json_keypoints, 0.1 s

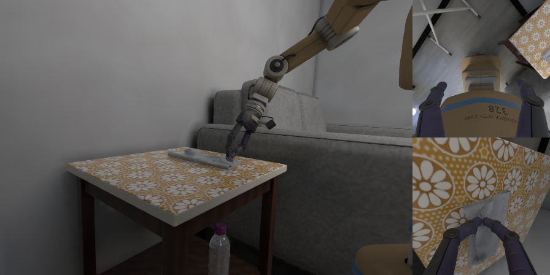R 246 -557 529, 47 22 -85, 61 62 50, 0, tips 0 -7 148, 0 9 148. L 284 -10 919, 0 0 -100, 0 -100 0, 126, tips 0 75 146, 0 -74 147. Camera 386 98 650, -9 -99 -11, -100 9 3
{"right": {"points": [189.8, -584.3, 631.4, 240.4, -563.4, 524.1, 252.5, -551.1, 534.1], "thumb": [0.0, -6.6, 148.0], "index": [0.0, 9.1, 148.3]}, "left": {"points": [284.3, -9.8, 1038.7, 283.9, -82.8, 918.7, 283.9, 63.3, 918.7], "thumb": [0.0, 74.6, 146.0], "index": [0.0, -74.0, 146.5]}}

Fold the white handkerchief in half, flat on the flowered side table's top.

{"right": {"points": [188.6, -584.9, 630.9, 239.1, -564.1, 523.6, 251.3, -551.7, 533.6], "thumb": [0.0, 2.8, 143.0], "index": [0.0, -3.9, 142.7]}}
